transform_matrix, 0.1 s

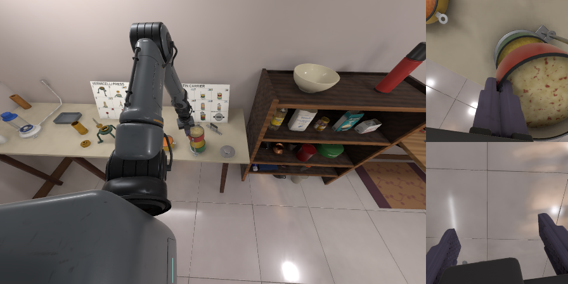R 574 -254 887, 0 0 -100, 0 -100 0, 94. L 120 697 953, 0 0 -100, 99 13 0, 5. Base. Head 80 52. Camera 173 74 1640, 11 60 -79, 98 -17 0
right matrix: 1.000 0.000 0.000 0.574 0.000 -1.000 -0.001 -0.254 0.000 0.001 -1.000 0.887; gripper: 0.094
left matrix: -0.130 0.992 -0.002 0.120 0.992 0.130 0.000 0.697 0.000 -0.002 -1.000 0.953; gripper: 0.005
base: 0.000 0.000 0.000
head: 1.397 0.909

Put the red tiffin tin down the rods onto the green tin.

right matrix: 1.000 0.000 0.000 0.573 0.000 -1.000 0.000 -0.253 0.000 0.000 -1.000 0.887
left matrix: -0.132 0.991 0.002 0.121 0.991 0.132 0.002 0.696 0.002 0.002 -1.000 0.926; gripper: 0.000
head: 1.395 0.909
